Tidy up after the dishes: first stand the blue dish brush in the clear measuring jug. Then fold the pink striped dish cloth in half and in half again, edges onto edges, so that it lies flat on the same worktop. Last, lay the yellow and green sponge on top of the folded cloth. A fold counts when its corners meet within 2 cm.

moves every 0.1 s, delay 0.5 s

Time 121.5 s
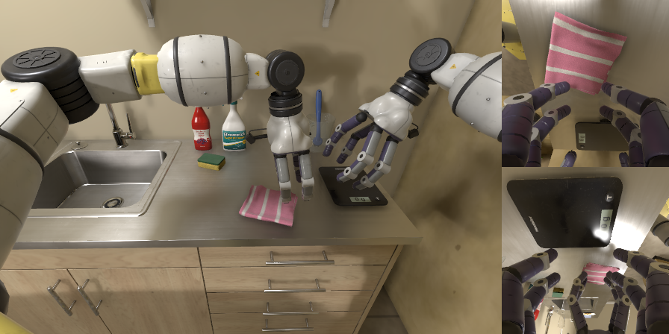C533 R570597404452588499501500400120t530428735i529573735m471572735r471428735e641549294 L531608393517599498502502600066t529546735i529454734m471454735r471546735e402529369

L506505489499517501500
L505510492500513500500
L503514495500507500500
L501514497500503500500
L500509499
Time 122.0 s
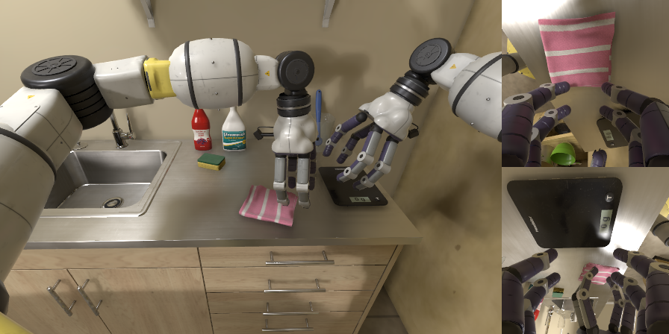C533 R570597404453588499501500400120t530428735i529573735m471572735r471428735e641549294 L534609387513599490537504593066t529546735i529454734m471454735r471546735e407533370

hold
hold
hold
hold
L500504500
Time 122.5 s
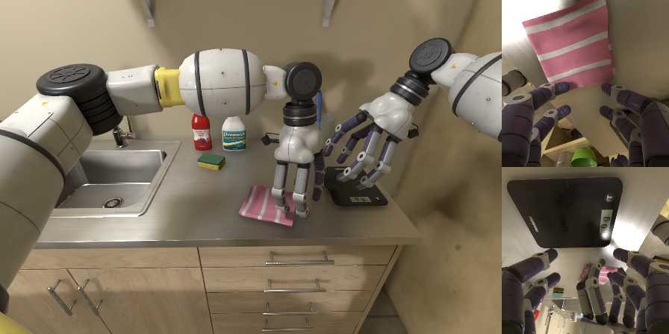C533 R570597404453588499501500400120t530428735i529573735m471572735r471428735e641549293 L536615383511599488552505585066t529546735i529454734m471454735r471546735e411537371

L500507500
L500509500
L500507500
L500505500499500501500
Lt500502500i500498500m500498500r500502500
